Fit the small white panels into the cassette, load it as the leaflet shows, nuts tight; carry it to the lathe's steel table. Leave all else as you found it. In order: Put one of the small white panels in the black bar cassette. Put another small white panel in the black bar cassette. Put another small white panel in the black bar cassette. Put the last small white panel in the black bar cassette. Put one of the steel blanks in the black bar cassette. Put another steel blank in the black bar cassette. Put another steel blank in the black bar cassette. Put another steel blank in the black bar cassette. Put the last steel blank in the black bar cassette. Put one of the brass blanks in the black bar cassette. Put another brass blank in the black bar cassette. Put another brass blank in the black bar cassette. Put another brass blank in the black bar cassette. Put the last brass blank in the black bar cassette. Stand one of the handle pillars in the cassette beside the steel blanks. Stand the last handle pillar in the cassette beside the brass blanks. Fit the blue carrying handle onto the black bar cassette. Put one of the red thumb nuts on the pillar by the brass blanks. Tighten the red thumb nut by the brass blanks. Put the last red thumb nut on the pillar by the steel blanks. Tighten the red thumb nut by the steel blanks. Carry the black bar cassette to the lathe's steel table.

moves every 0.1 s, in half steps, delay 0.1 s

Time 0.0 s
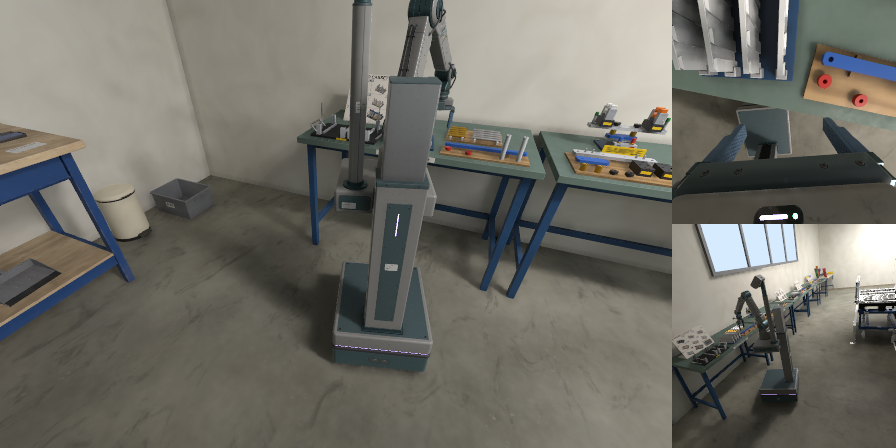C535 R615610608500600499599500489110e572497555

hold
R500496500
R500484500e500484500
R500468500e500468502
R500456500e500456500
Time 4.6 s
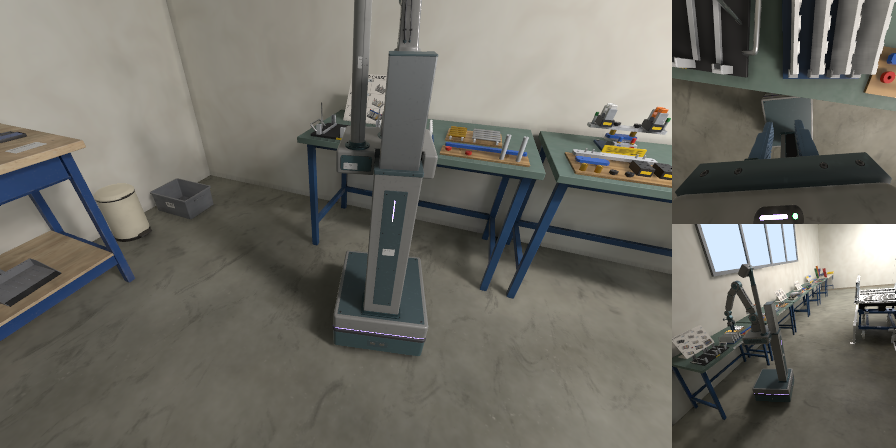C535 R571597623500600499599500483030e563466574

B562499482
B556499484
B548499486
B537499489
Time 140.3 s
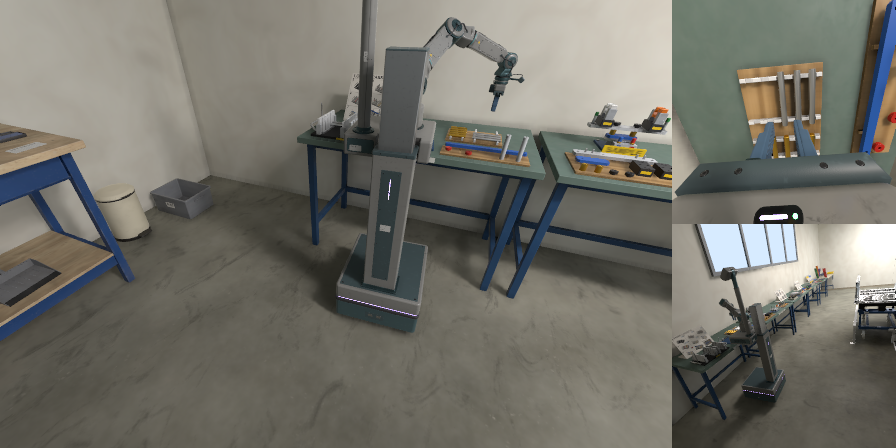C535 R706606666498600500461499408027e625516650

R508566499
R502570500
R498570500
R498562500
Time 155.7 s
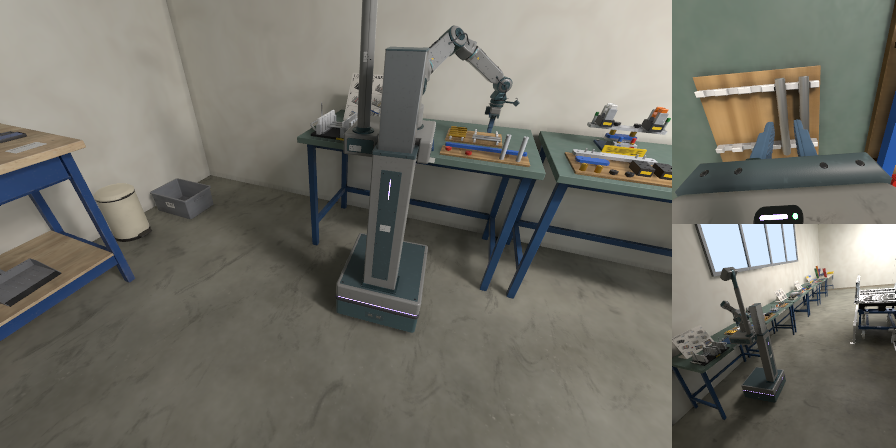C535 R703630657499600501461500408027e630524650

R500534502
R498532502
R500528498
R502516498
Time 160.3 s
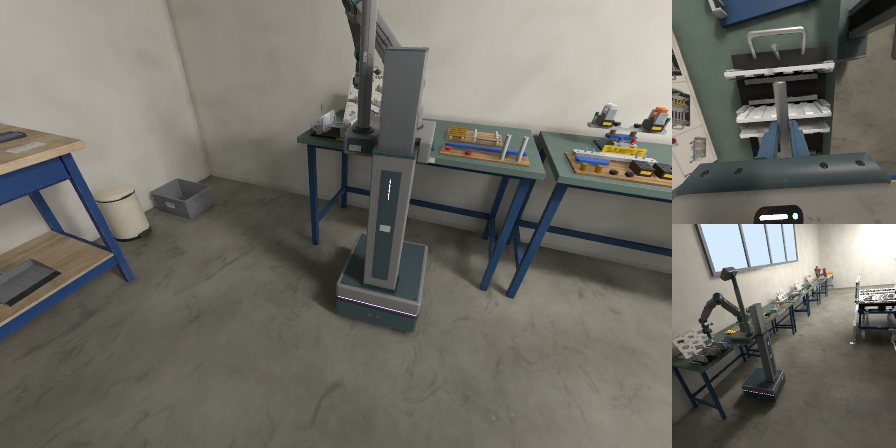C535 R527598681499600500461500408015e518486611

R375504515
R397518514500502502500
R425534514
R457552511
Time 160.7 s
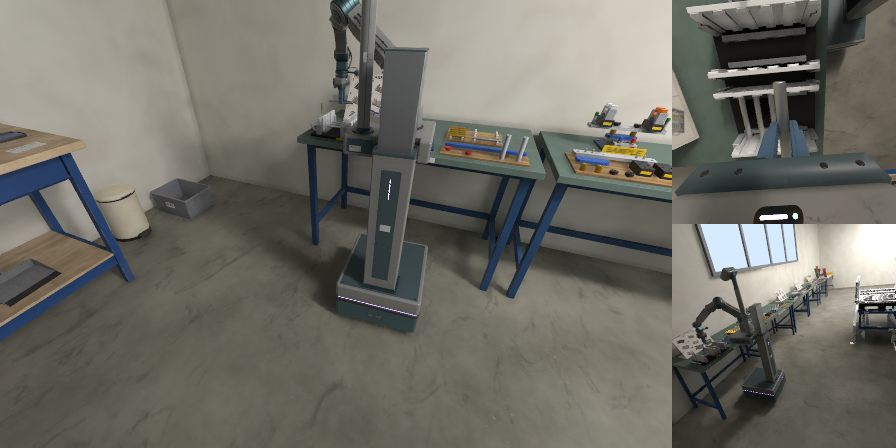C535 R503600684499600500460500408015e508494608

R479562510
R494560504
R502552504
R504530500
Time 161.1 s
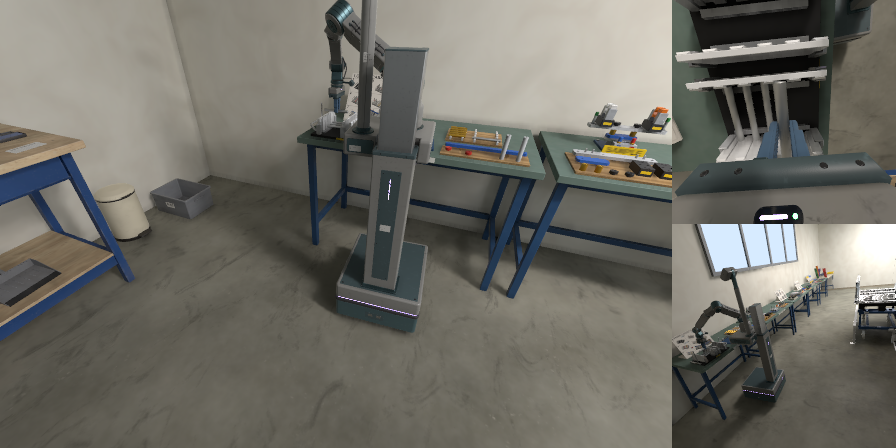C535 R498613685499600500460500408015e503502613

R502510500
hold
hold
hold
R496504500
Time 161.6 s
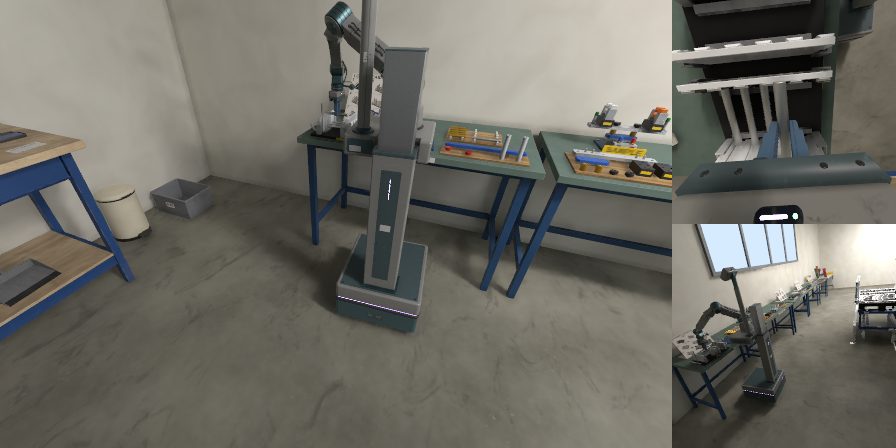C535 R499616685499600500460500408015e502504614

R492510499
R492516499
R496516498
R500516500e490516503
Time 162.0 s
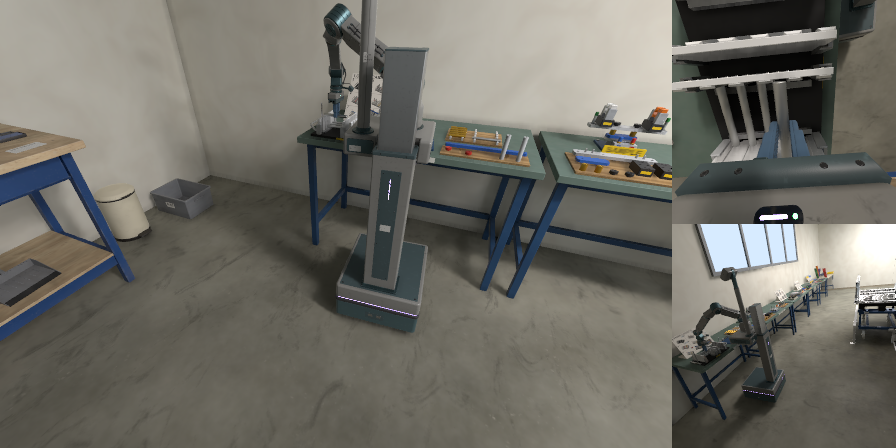C535 R497618685499600500460500408015e501505615

R502520500e488518505
R500532498e491520511
R500544498
R500552500
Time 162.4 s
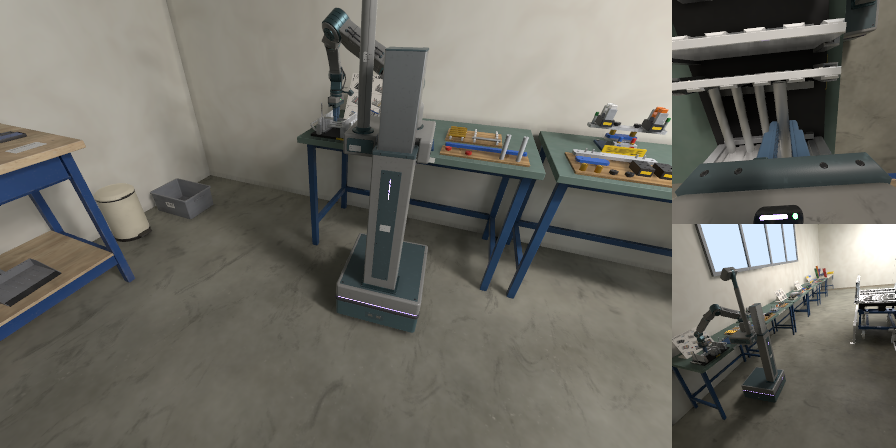C535 R497624685499600500460500408015e499509616

R498552502500500500500
R498548500
R500540498
R500524498500500500500
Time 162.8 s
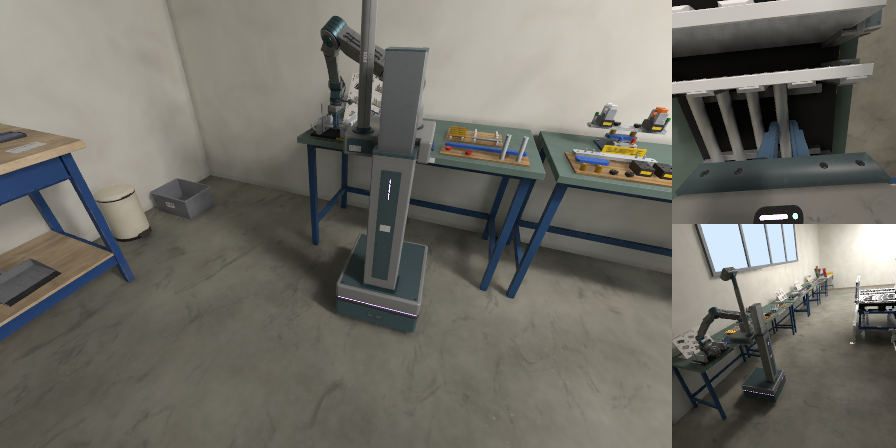C535 R497635685499600500460500408015e497515620

hold
hold
R500498500
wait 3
R500500500500500500515
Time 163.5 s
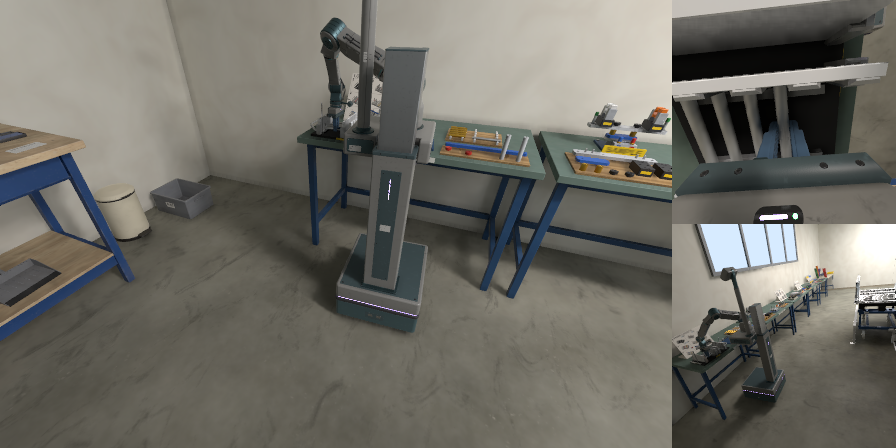C535 R497637685499600500460500408015e497517621

R500500500500500500512
hold
hold
R502490500
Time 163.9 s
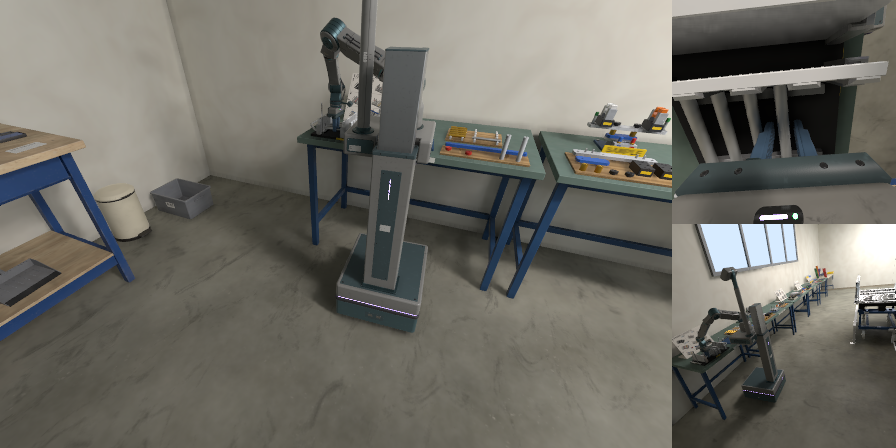C535 R497637685499600500460500408027e497517621

R502468500
R502438500
R502408498
R502390496
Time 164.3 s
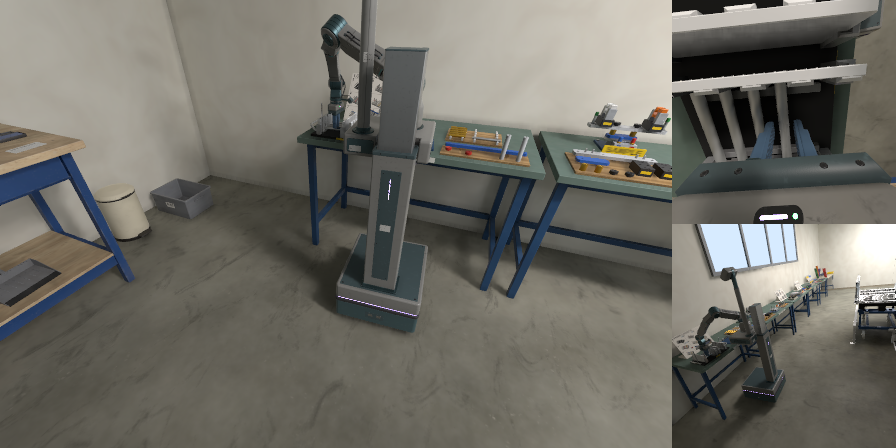C535 R497630685499600500460500408027e498512619

R504386498e523440456
R522394496e527444462
R553408490
R587430484
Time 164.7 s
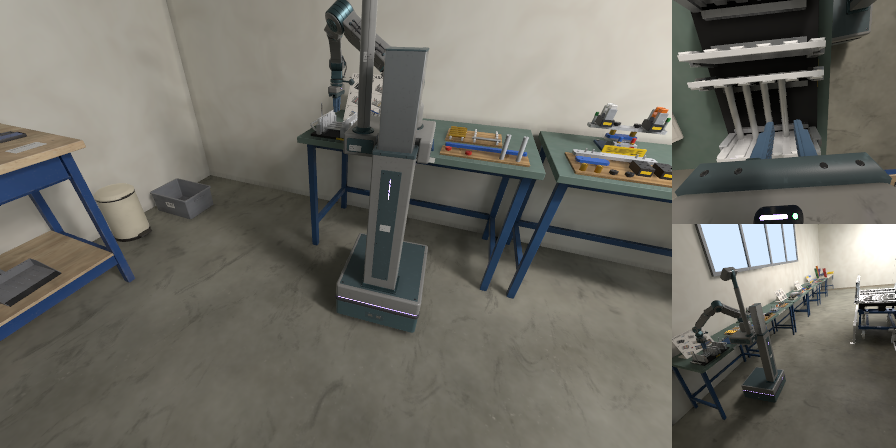C535 R499607685499600500460500408027e504499611

R615460481
R627486481
R631498480e551464512
R631502478e549470516
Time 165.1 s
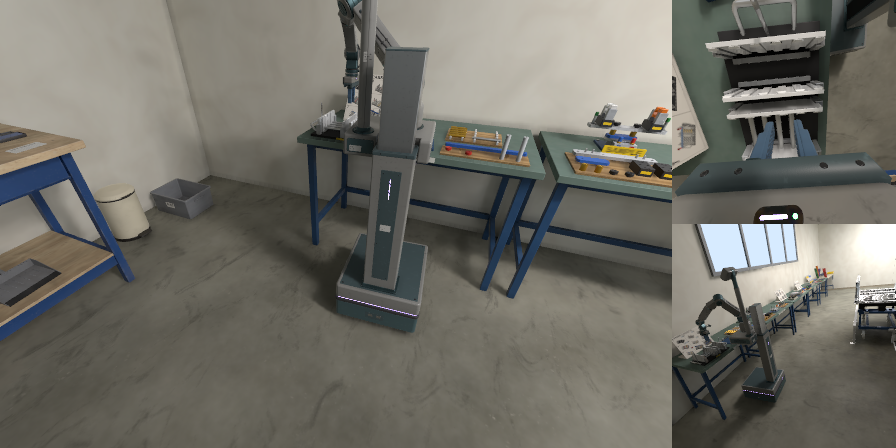C535 R521597681498600500460500408027e515487609

R631502478e552472520
R633502478
R633500476
R630498474
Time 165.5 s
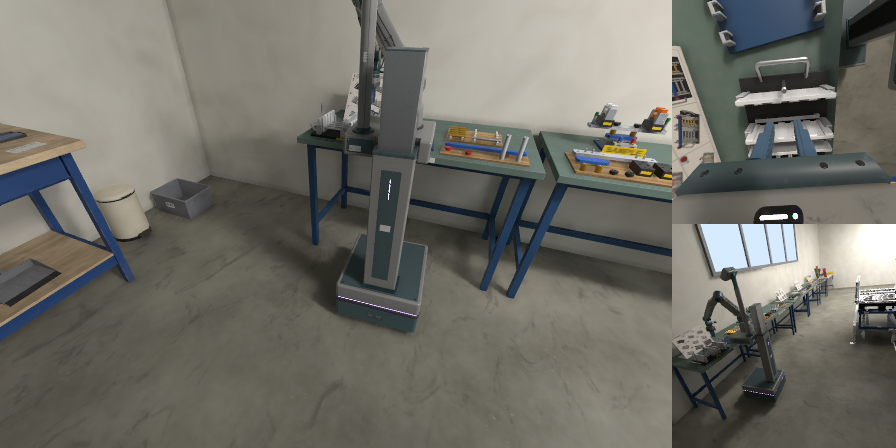C535 R548598676498600500460500408027e527481613

R626498475
R627498477
R627500481e555496536
R629500482e555500542
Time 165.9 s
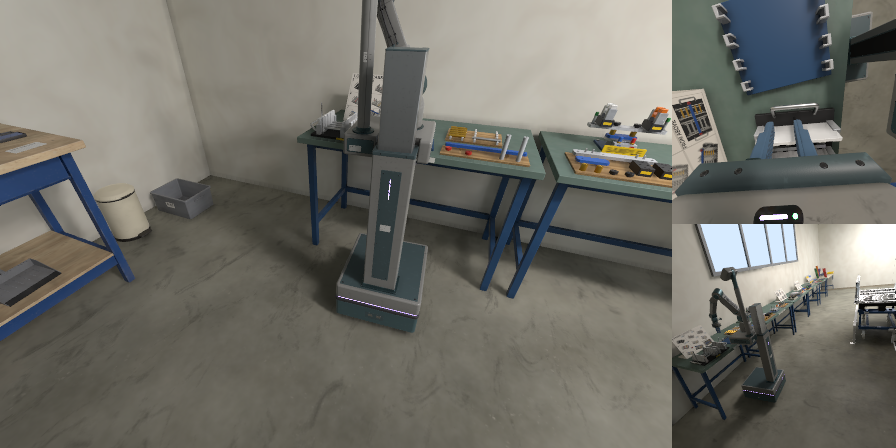C535 R575598671498600500460499408027e541476619

R633500480e562504546
R635500478e568506545
R633500476e569510543
R609500480e559510534
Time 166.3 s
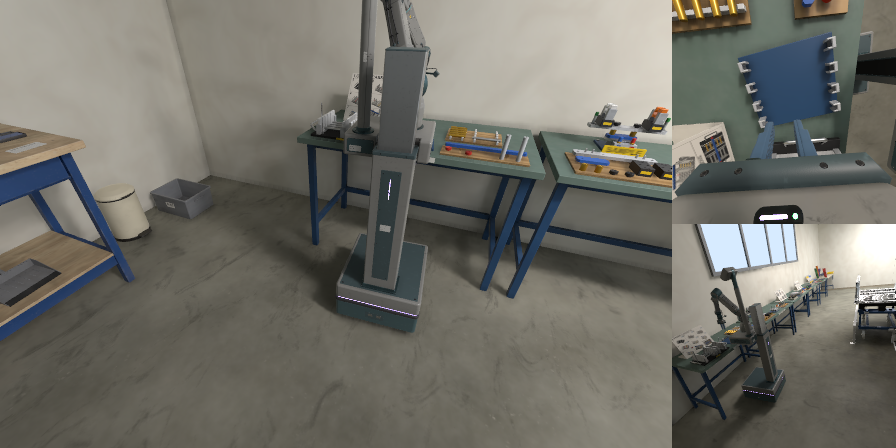C535 R603598666498600500460499408027e554477628

R559498488e531506518
hold
R498500500
hold
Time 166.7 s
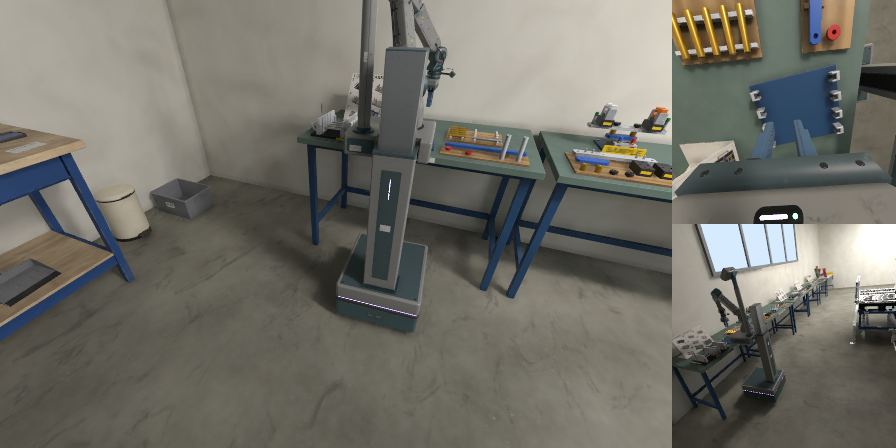C535 R618597663498600500460499408027e562478632

R522500498
R572498491
R617496485
R637498480
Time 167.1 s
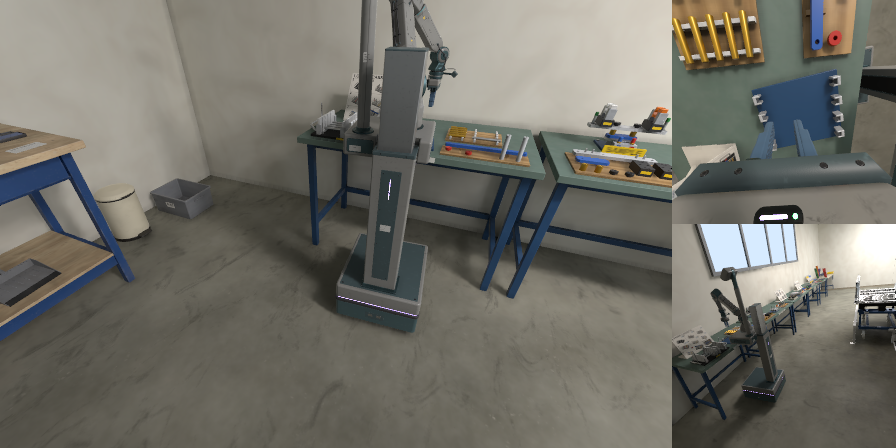C535 R624597662499600500460500408027e566479635

R639498478
R635496478e589536534
R633498478e588538528
R630500474e592540519
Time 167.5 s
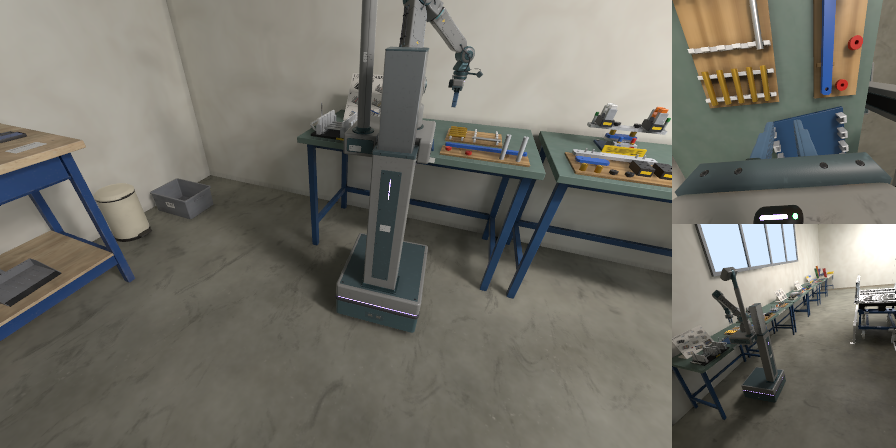C535 R653597658499600500460499408027e585485642

R630502472e595544513
R633502478e597550509
R625508485502498500500e595556507
R605524488e585556504
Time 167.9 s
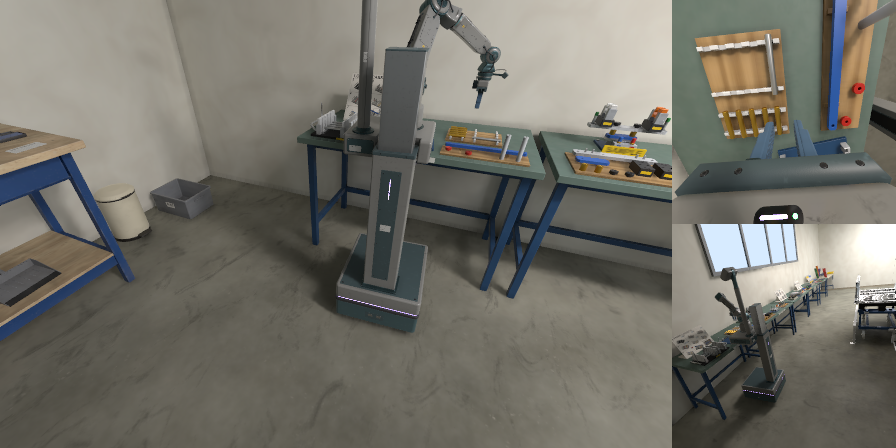C535 R680597652498600500460499408027e605495645

R580540492
R552554494
R530564494
R514568495
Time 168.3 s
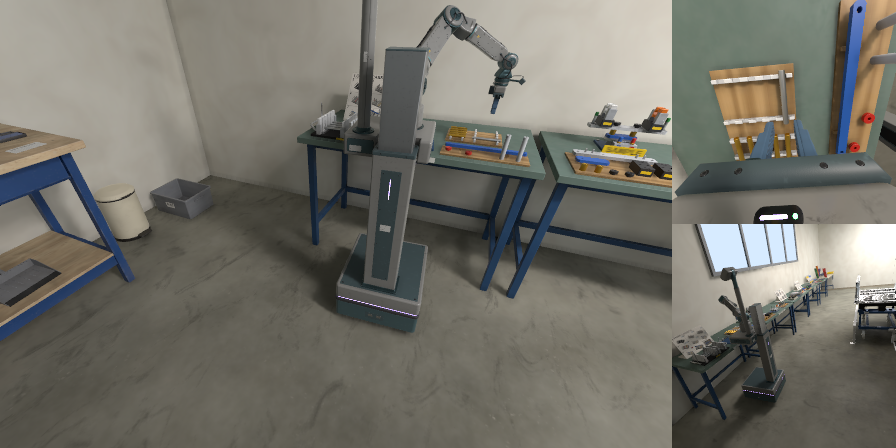C535 R698605650498600500461499408027e621507646

R506570498
R504572498
R502568498
R500558500
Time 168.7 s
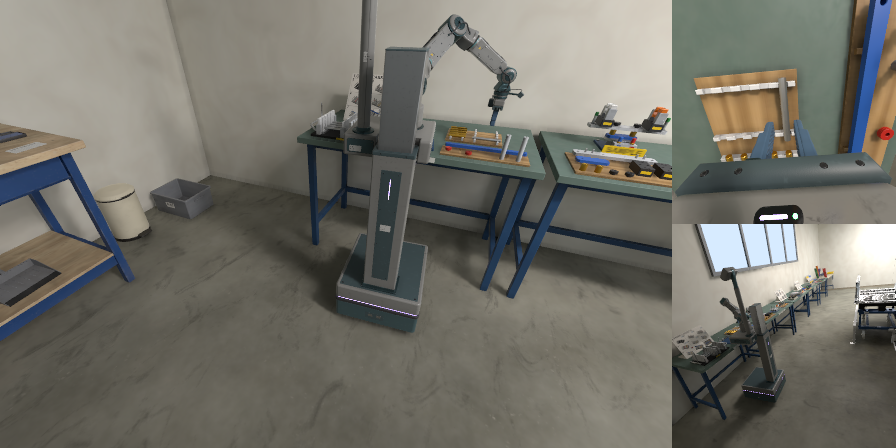C535 R701620649498600501461500408027e627515647

R498542500
R498522500
hold
hold
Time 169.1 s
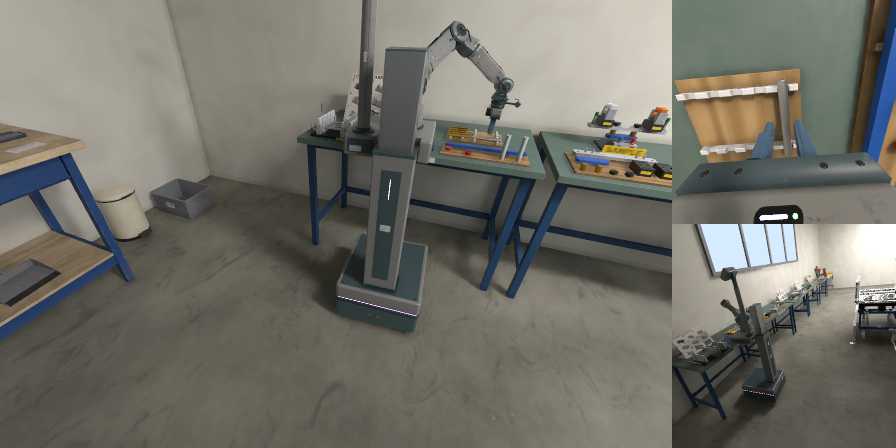C535 R700629649498600501461500408027e630520648

hold
hold
R500514500
R498528500
R500536498e505524508
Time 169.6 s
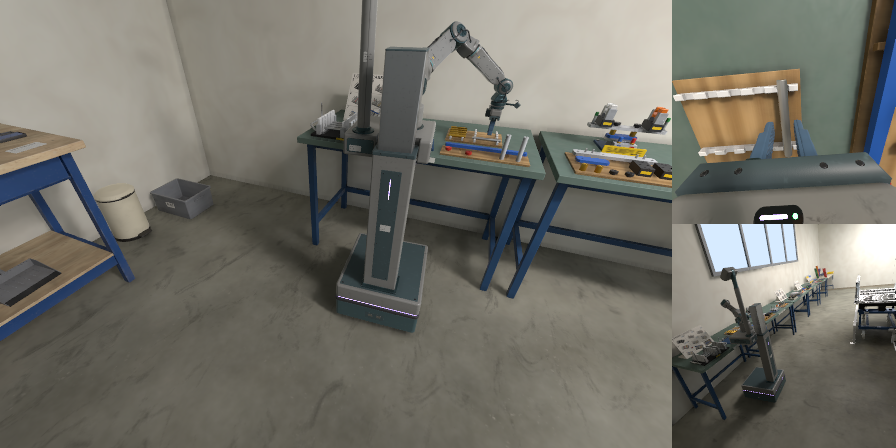C535 R700631649498600501461500408027e630520648

R500534498
R498532498
R498528500
R500518500
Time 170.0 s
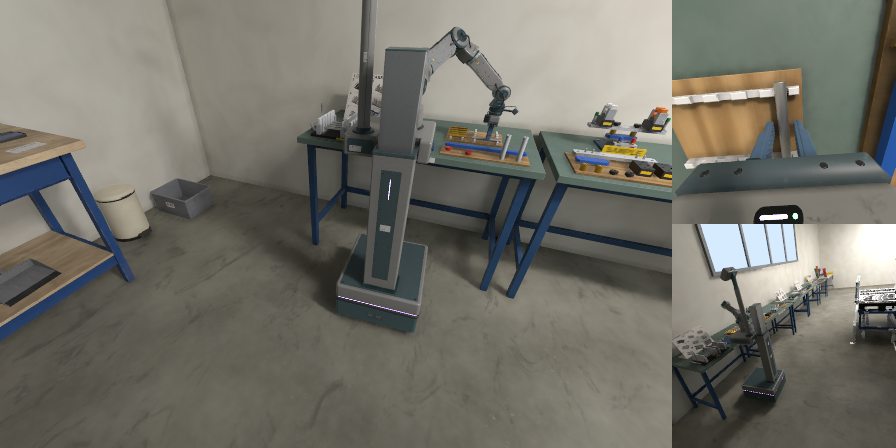C535 R700638649498600500461500408027e631525649

R500506500
hold
hold
R500500500500500500473
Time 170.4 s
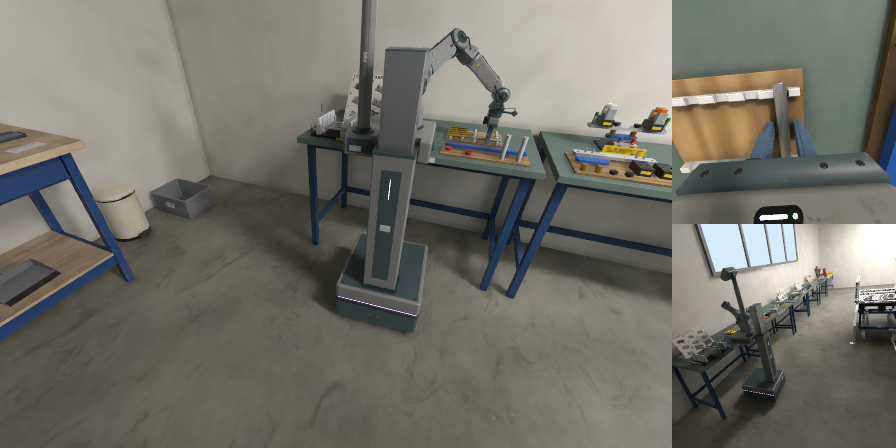C535 R700639649498600501461500408027e632526649

hold
hold
hold
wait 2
R498472500
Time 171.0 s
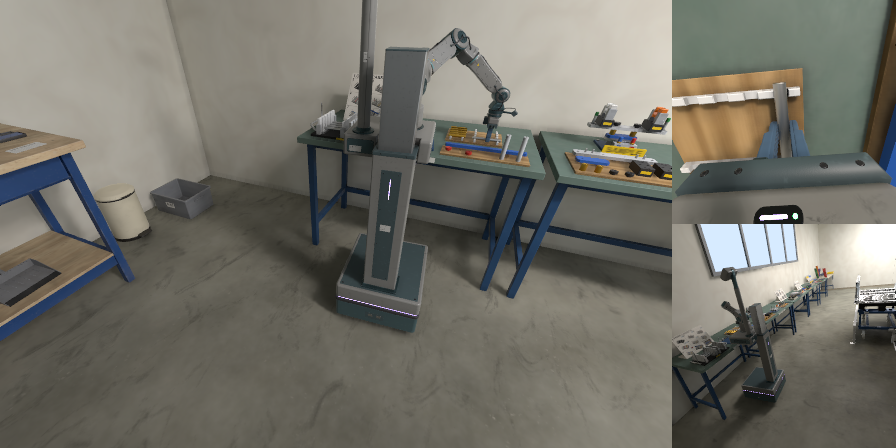C535 R700639649499600501461500408015e632526649

R498440500
R500408500
R498394500
R490384507
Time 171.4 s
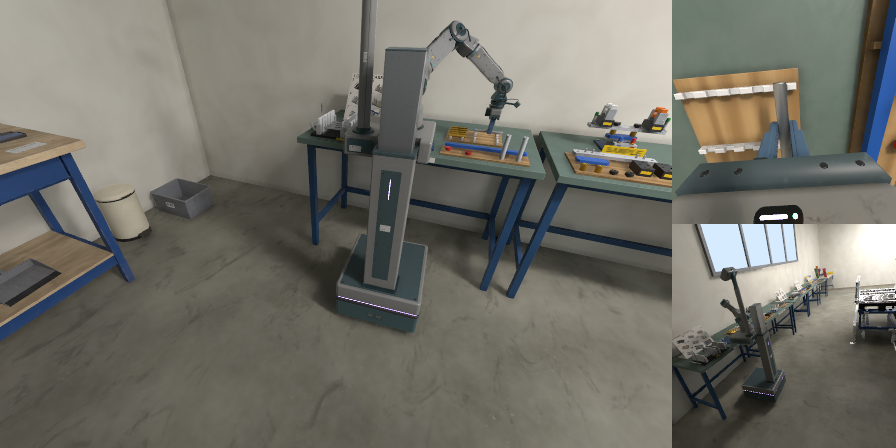C535 R700626649499600501461500408015e629519648

R475386510e448436496
R447400510
R419420510
R391448512
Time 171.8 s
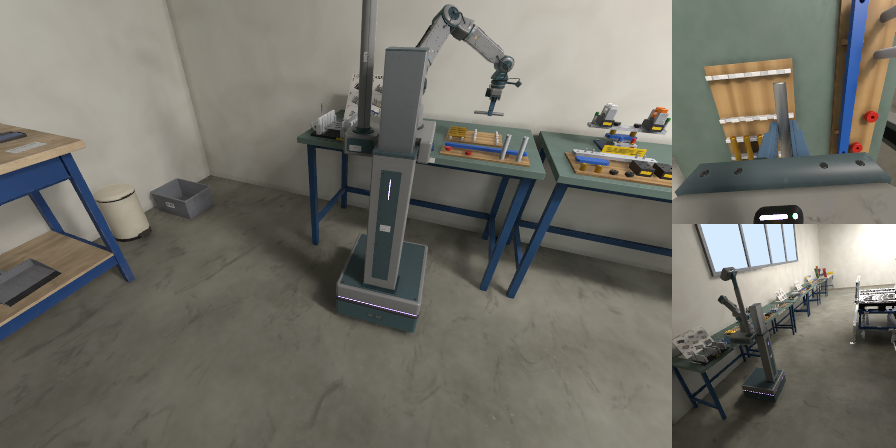C535 R692604651499600501461500408015e618505647

R373472513
R365488518
R363494520e397452488
R363498518
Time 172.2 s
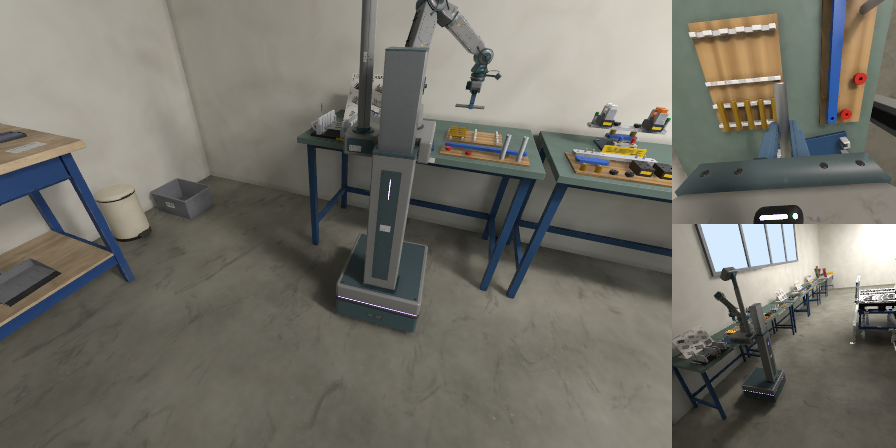C535 R666598654499600501461500408015e598490644

R363500514
R365498514
R367496516
R367500514e413474460
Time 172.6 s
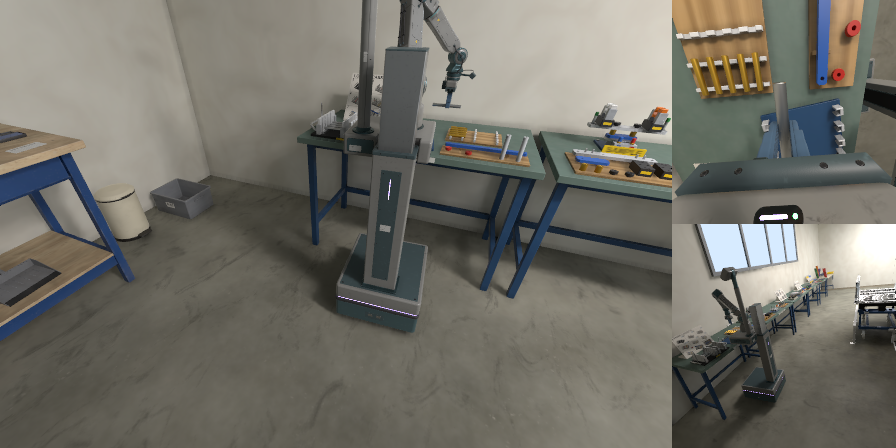C535 R637598658499600501461500408015e578482638

R364504510e417480458
R363502514
R361498520
R361500522500500500500
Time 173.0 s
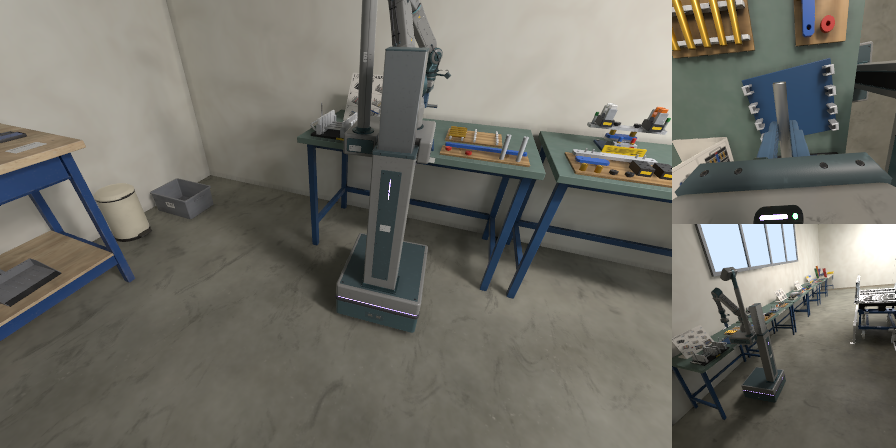C535 R609598661499600501461500408015e560476629

R363504522
R365502520
R363498522
R363494520e431510459
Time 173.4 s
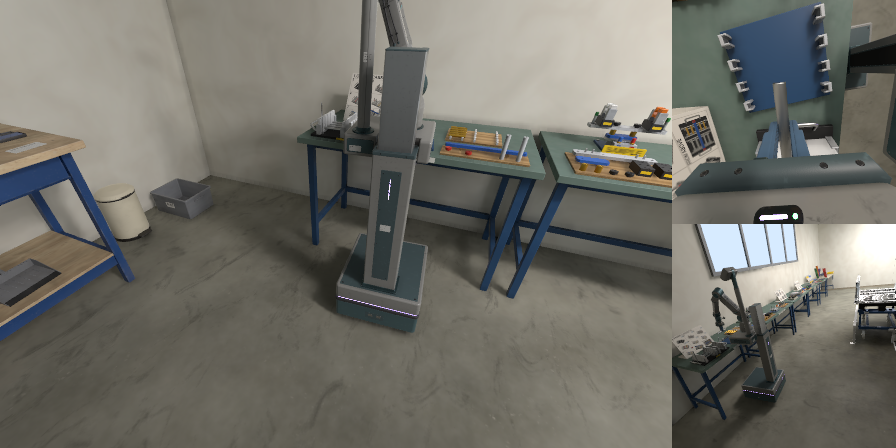C535 R580599666500600501461500408015e545475619

R365494520
R369494518
R371496516
R369498514
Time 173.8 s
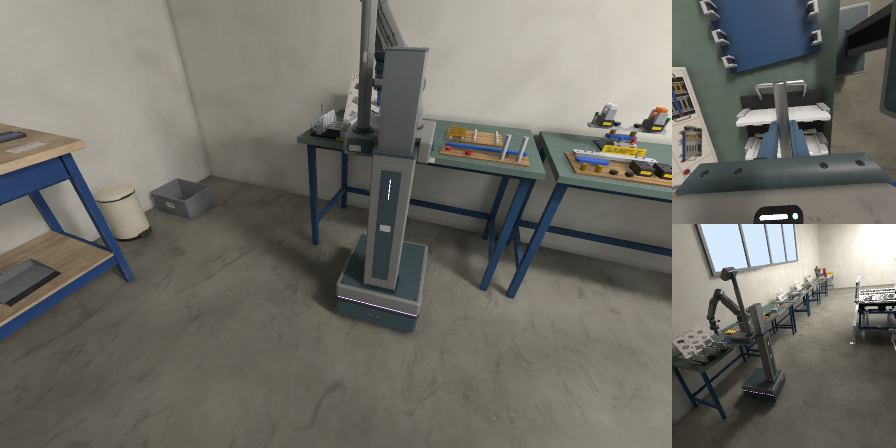C535 R551598670500600501461500408015e531478611

R367500512
R367498514e440532472
R369496516e442538476
R369498516e447540482
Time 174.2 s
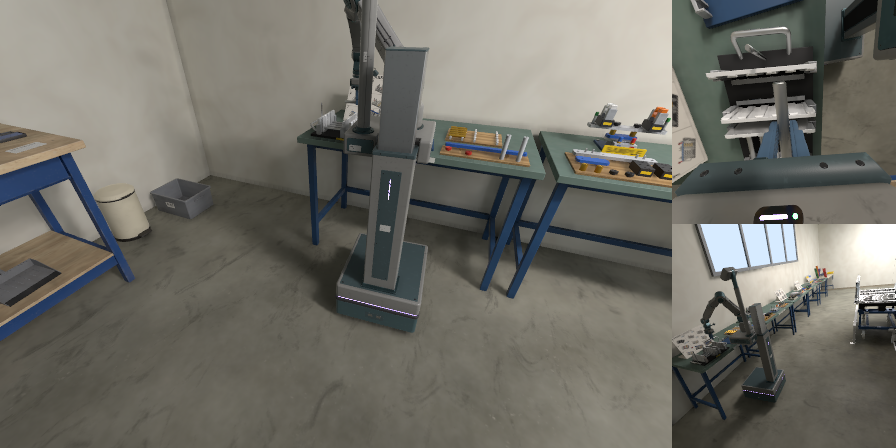C535 R523598673500600501461500408015e518483604

R375504513e449540488
R396518510
R422536508
R455554509500502502500
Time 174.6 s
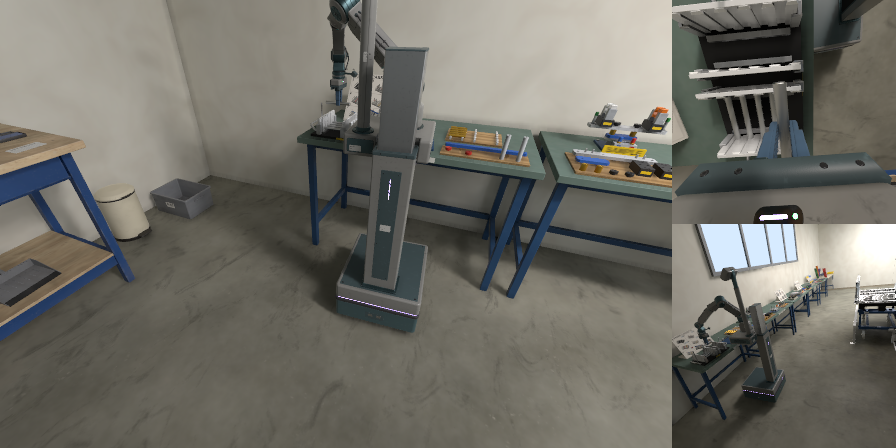C535 R499601676500600500461500408015e507492602

R481564509
R494562506
R498552502
R500530500
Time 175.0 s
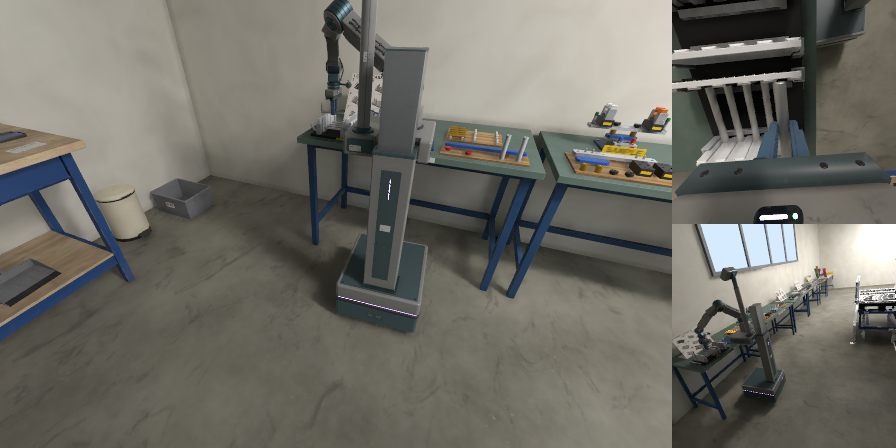C535 R494614677499600500460500408015e501500606

hold
hold
hold
hold
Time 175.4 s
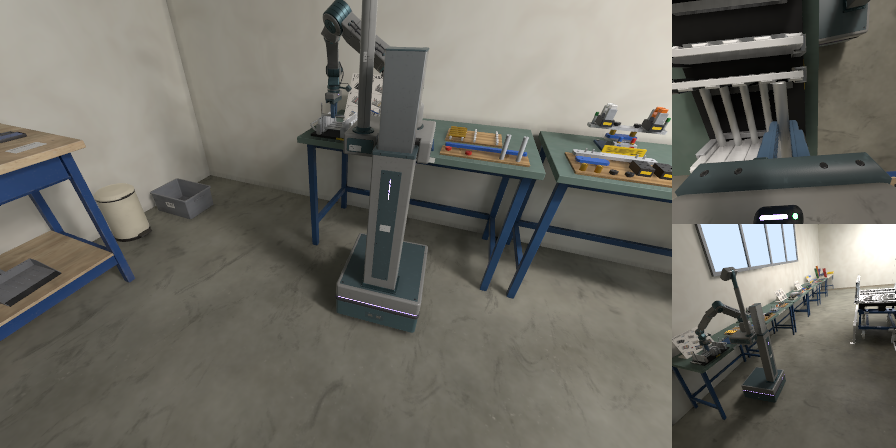C535 R494616677499600501460500408015e500502608

R502504500
R502512498
R502516498498500498500
R502514498
R500518498
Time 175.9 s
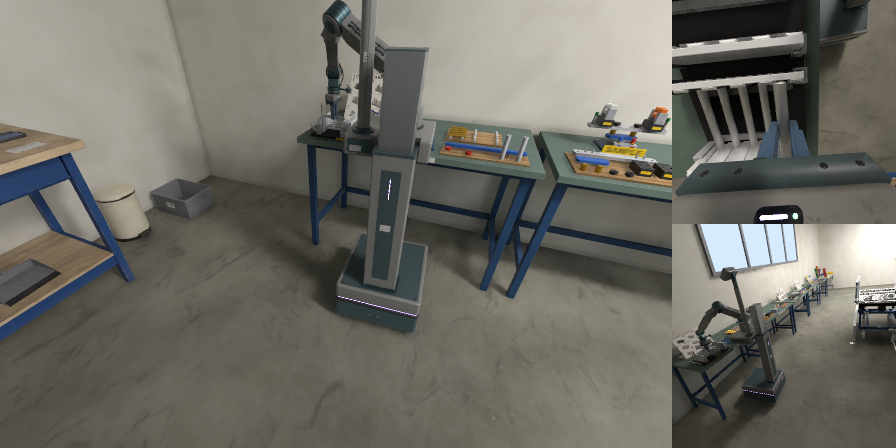C535 R494618677499600500460500408015e500503609

R500524500e490516505
R500534500e489524509
R502544500e489526515
R504550498e489526517
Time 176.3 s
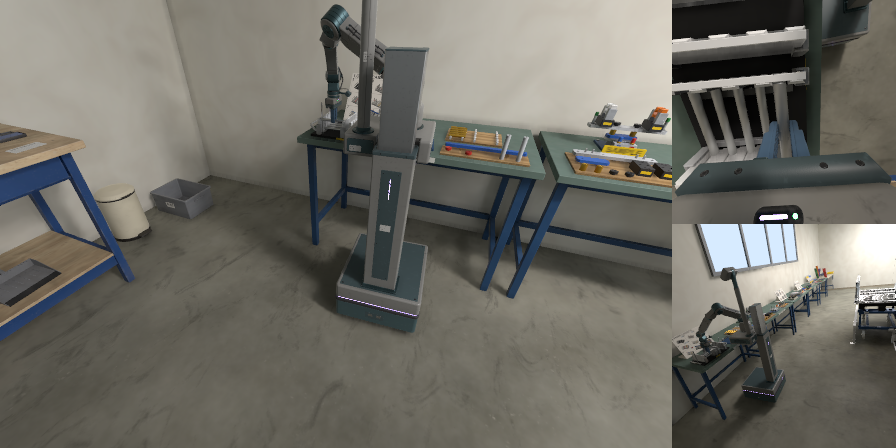C535 R494624677500600500460499408015e498507610

R504550498e489526519
R502546498e491526517
R502538498e493524515
R502522500e495514508
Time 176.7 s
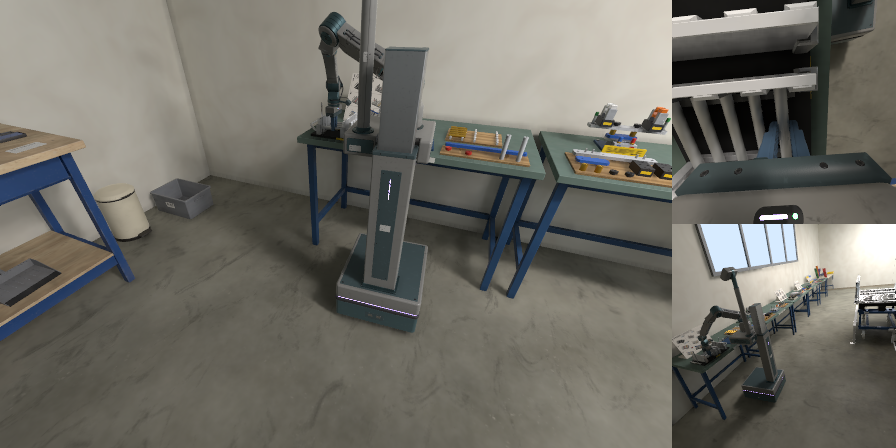C535 R494635676499600500460499408015e496513614

Re498504502
hold
hold
R500498500
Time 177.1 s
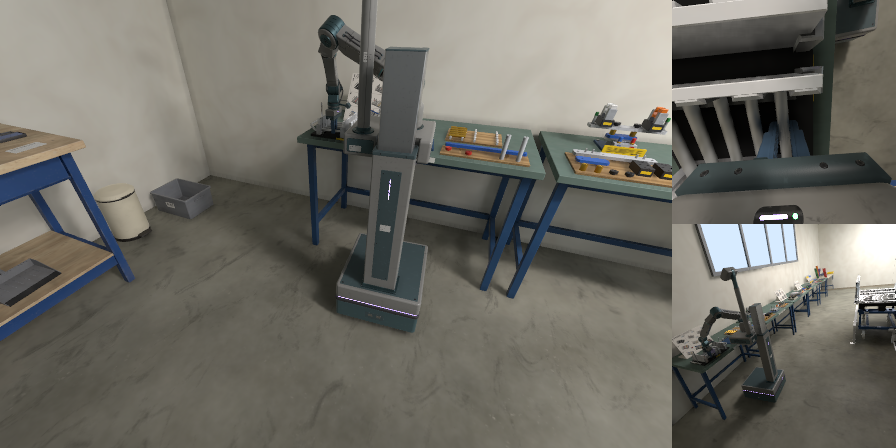C535 R494637676500600500460499408015e495515615

hold
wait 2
R500500500500500500515
R500500500500500500512
R502498500
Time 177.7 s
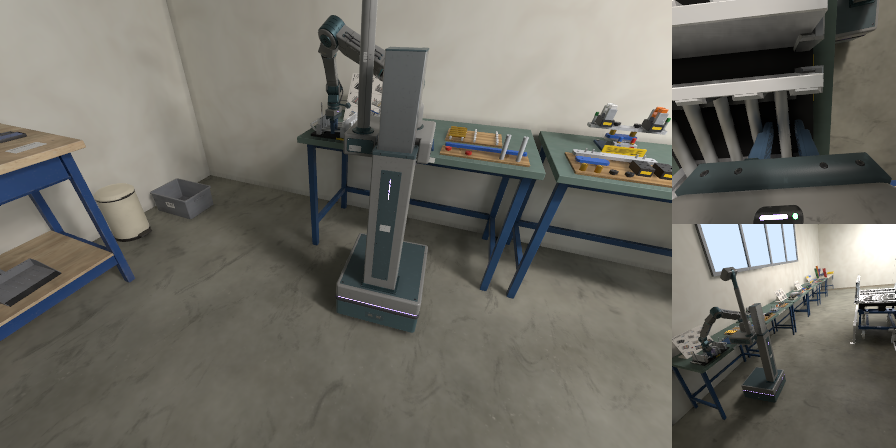C535 R494637676500600500460500408029e495515615

R502480500
R500454498
R498424494
R498404494
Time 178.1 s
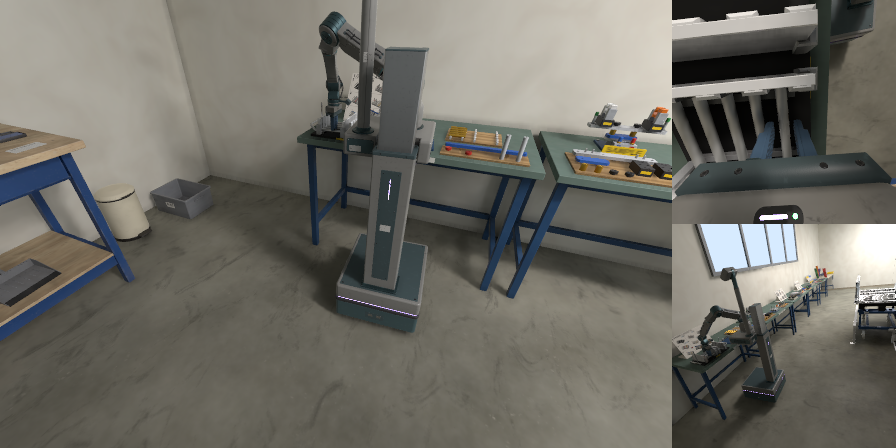C535 R494631676500600500460500408027e496512614

R502394498
R506392502500500500500e529446460
R531402506e534448471
R561418508e543448487
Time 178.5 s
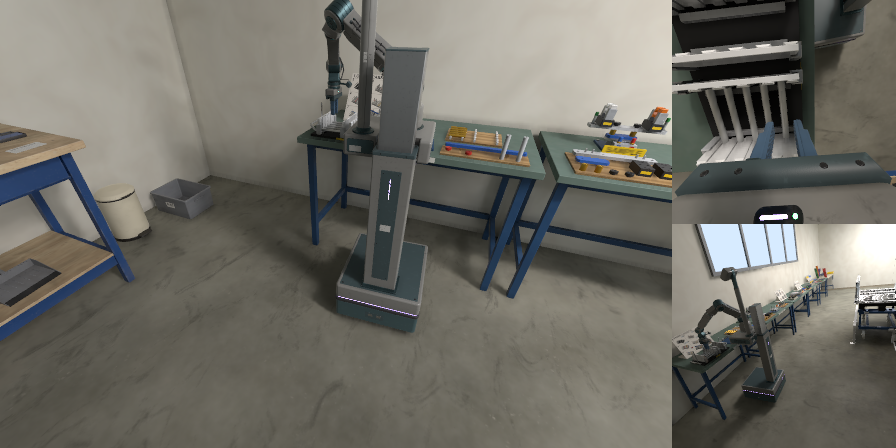C535 R495609676499600500460500408027e502499605

R595446513e547454507
R616476518
R628492519
R632494518
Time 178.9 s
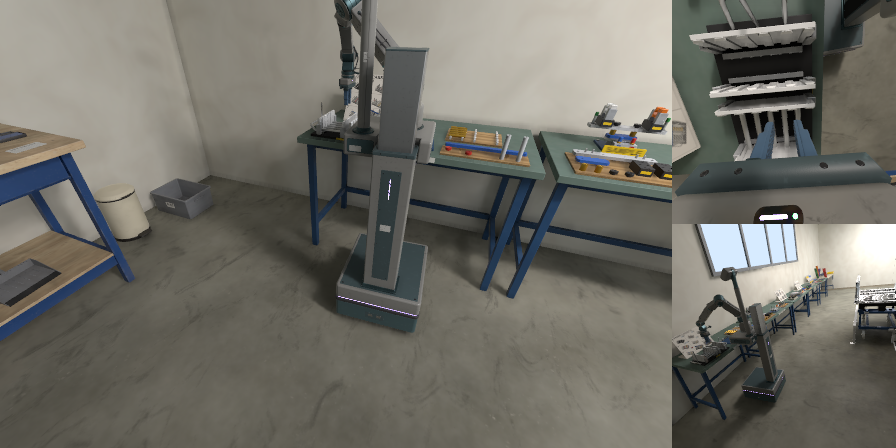C535 R516599679499600500460500408027e511490606

R634494518
R632496518
R630498520e544492549
R628500523e544498553
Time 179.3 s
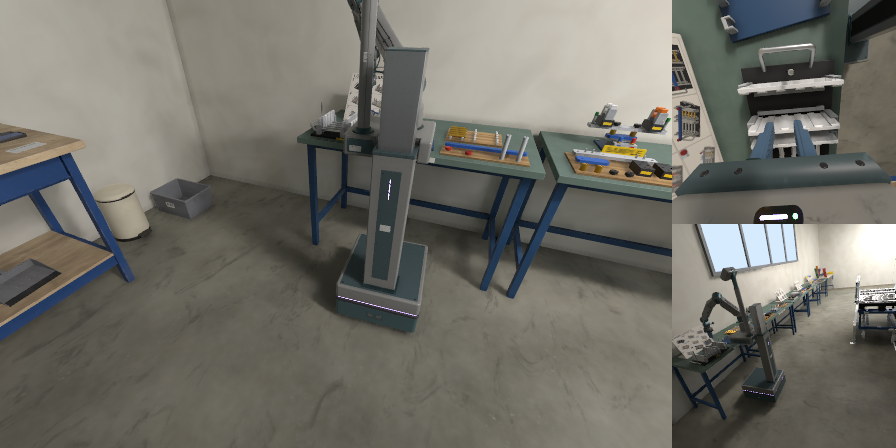C535 R543598682499600500460499408027e523484615

R628500521e548500557
R632498518e554500556
R633498514e558502554
R631502512e560506554
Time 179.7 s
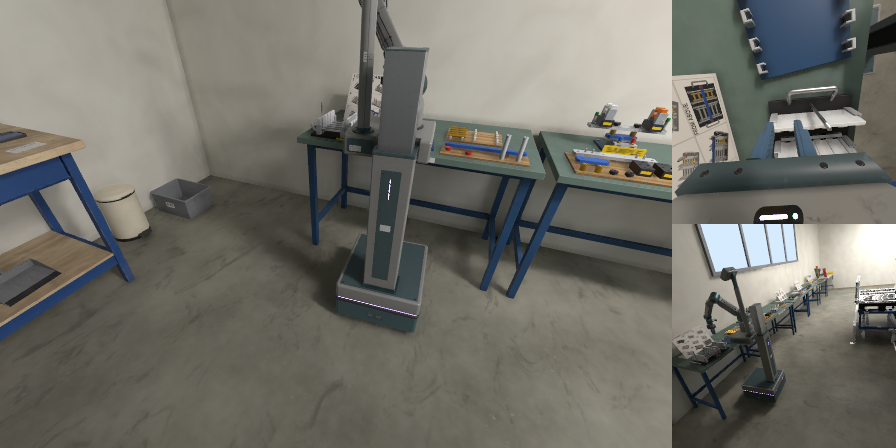C535 R571598686499600500460499408027e533484627

R629502515e562512556
R630498519e564516557
R632500520e567522559
R632502520e570526557
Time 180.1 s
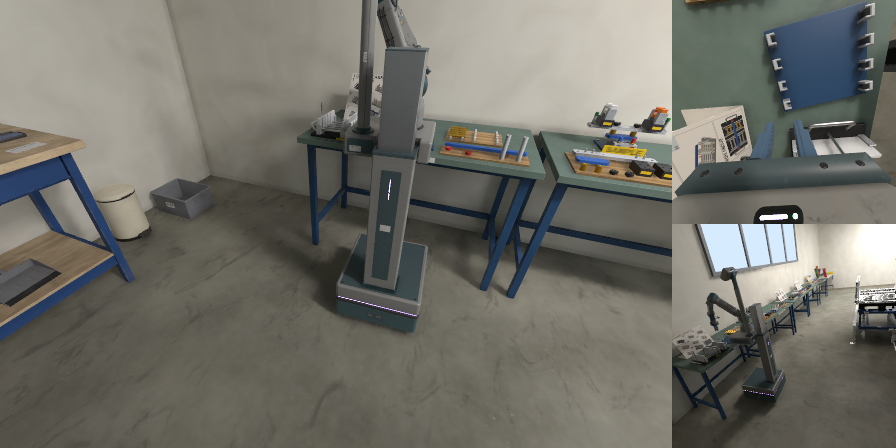C535 R599598689499600500460499408027e547486638

R630504517502498500500e576528553
R629502511e578528546
R627502511
R625500515
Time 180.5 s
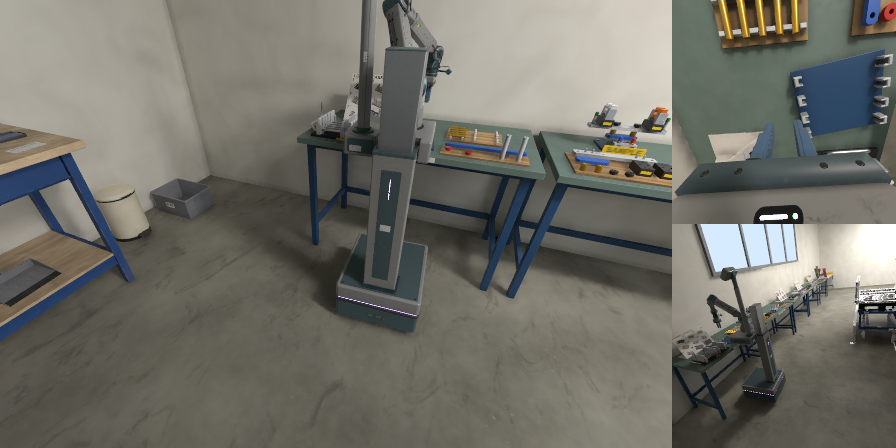C535 R626599692499600500461500408027e563492650

R628498517
R630496517
R632500516
R627508515
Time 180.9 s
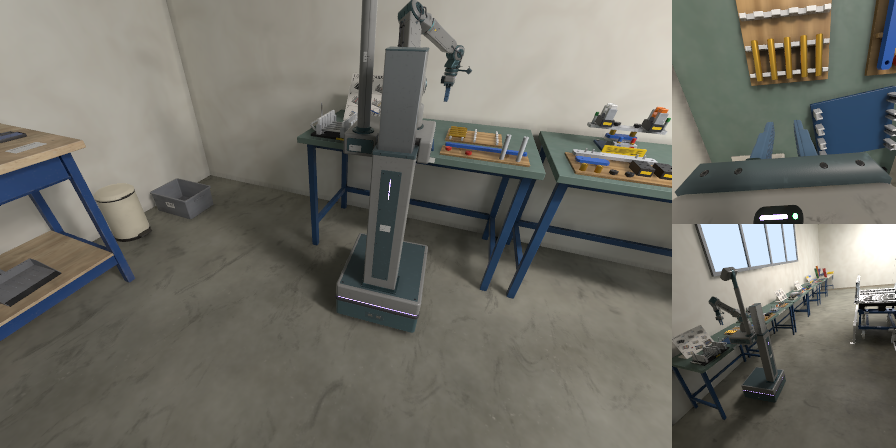C535 R653598696499600500461500408027e582500657

R611520512e588562520
R589534509
R561546510
R539554507
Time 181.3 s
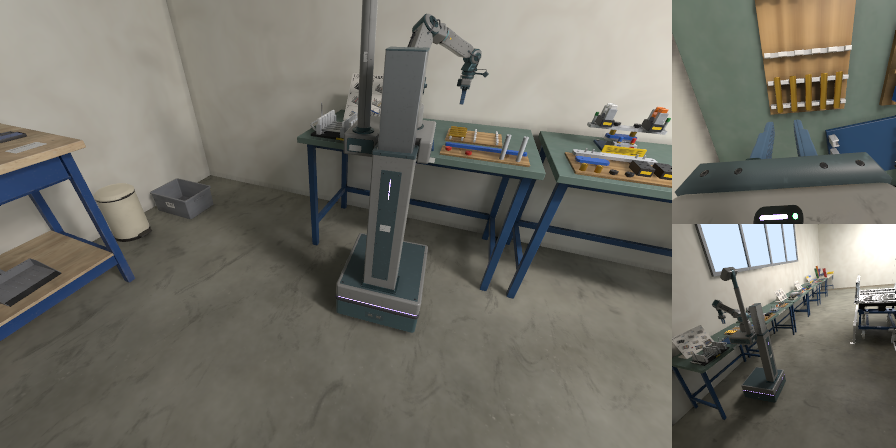C535 R675604698499600500461500408027e601513661

R518560503
R506564502
R502564500
R502562500
